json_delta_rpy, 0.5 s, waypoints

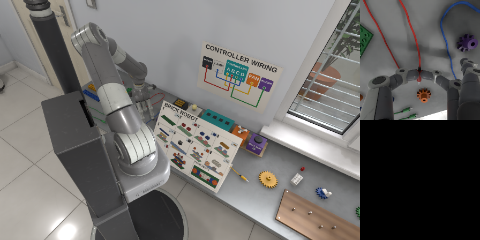R 276 482 35, 0 0 -100, -7 -100 0, 2, tips 0 -15 157, 30 104 172, 0 11 160, -30 104 172. Base. Camera -70 -451 992, 39 56 -73, 85 -52 5

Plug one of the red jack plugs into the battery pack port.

{"arm": {"position": {"x": 0.1, "y": -0.1, "z": 15.4}, "rotation": {"roll": 0.1, "pitch": 0.0, "yaw": -0.1}, "grip": 0.00, "thumb": {"thumb_x": 0.0, "thumb_y": 16.2, "thumb_z": -10.3}, "index": {"index_x": 0.0, "index_y": -9.8, "index_z": 4.6}, "middle": {"middle_x": 0.0, "middle_y": -26.1, "middle_z": -18.4}, "ring": {"ring_x": 0.0, "ring_y": -7.2, "ring_z": 3.9}}}
